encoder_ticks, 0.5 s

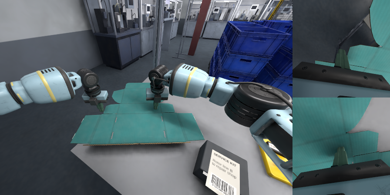R joints 121 11 -93 65 -90 86 -127, 614 -54 15, 0 0 -100, 2 -100 0, 0. L joints 125 38 -101 80 93 -81 42, 605 260 3, 0 0 -100, 2 -100 0, 0. Torso joints 323. Base. Head 0 41. Camera 224 0 431, 75 0 -66, 0 -100 0
3421,2173,992,2788,1019,3027,601,0,3465,2484,899,2953,3108,1127,2528,0,323,0,0,2048,2048,2519

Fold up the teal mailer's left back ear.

3410,2170,984,2782,1011,3017,598,0,3460,2466,905,2950,3108,1130,2548,0,322,0,0,2048,2048,2519
